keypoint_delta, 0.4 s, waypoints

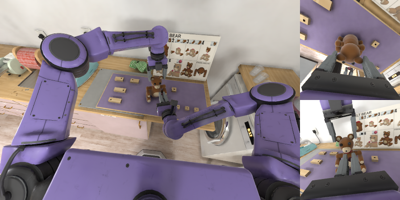R 68 478 331, -15 16 98, 99 -1 15, 13. L 40 440 429, 3 99 -13, 99 -1 16, 76. Base. Head 6 58. Camera 614, 0 85 53, 100 0 0

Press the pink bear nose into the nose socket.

R482514519512461504487462500 L500500500491500499511500502 B500500500 E500500
